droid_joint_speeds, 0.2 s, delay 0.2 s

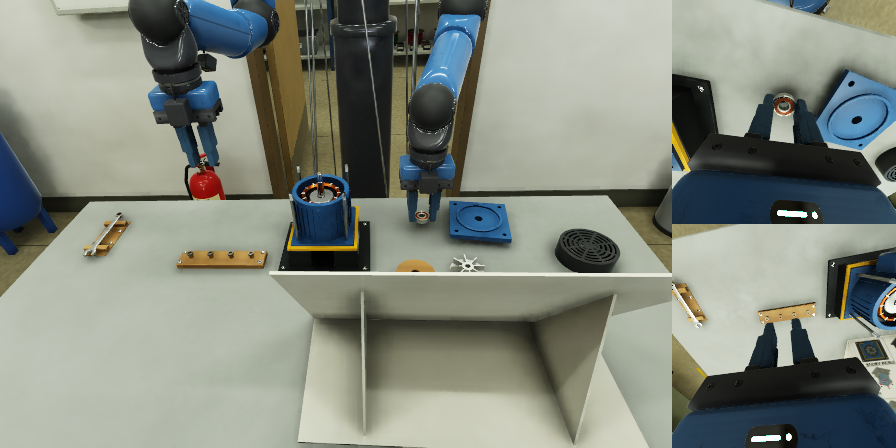R joints 10 5 106 0 -111 -10, 450 -281 201, 0 0 -100, 0 100 0, 23. L joints -18 -1 82 0 -81 18, 404 110 32, 0 0 -100, 0 100 0, 30. Torso joints 840. Camera 1042 -4 525, -78 -7 -63, -5 100 -6

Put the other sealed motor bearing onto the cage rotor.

[0.00, 0.00, 0.00, 0.00, 0.00, 0.00, 0.76, 0.00, -0.02, 0.39, 0.00, -0.37, 0.00, 0.74, 0.000]
